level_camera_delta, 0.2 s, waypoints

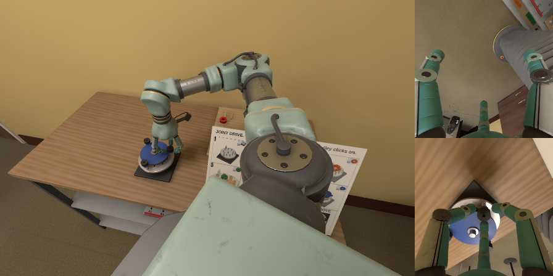R -142 533 428, 0 100 0, 5 0 -100, 34, tips 0 -25 147, 22 12 147, -21 13 146. L -426 250 -158, 0 100 0, 53 0 85, 142, tips 0 82 147, 71 -41 147, -71 -41 147. Base. Head -58 48. Camera 633, 0 74 67, 100 0 0

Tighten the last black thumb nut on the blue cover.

R500499500500445500501t500500500i500500500m500501500 L500500500500500500500 B500500500 E500500
